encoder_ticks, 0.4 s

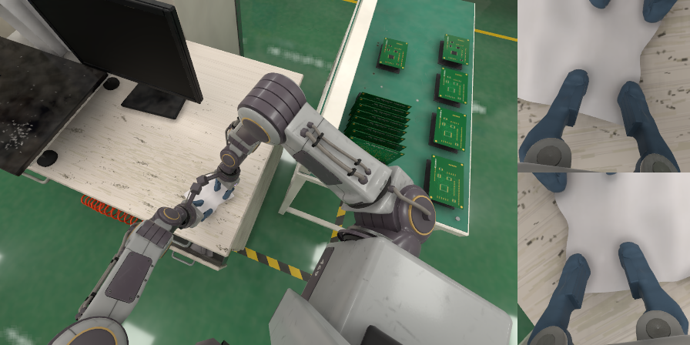R joints 115 0 -6 99 -34 -11 -76, 400 -135 17, 7 46 -88, 99 -15 0, 26. L joints 103 -5 36 77 7 -22 -90, 414 -57 21, -1 -47 -88, -99 15 -6, 26. Torso joints 424. Base. Camera 191 -46 681, 20 -30 -93, -83 -56 0
3356,2049,1975,3176,1661,1928,1184,26,3215,1987,2463,2924,2131,1796,1023,26,424,0,0,2048

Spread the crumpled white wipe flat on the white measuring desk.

3355,2049,1976,3176,1661,1930,1183,26,3198,1980,2462,2888,2135,1744,1033,26,424,0,0,2048
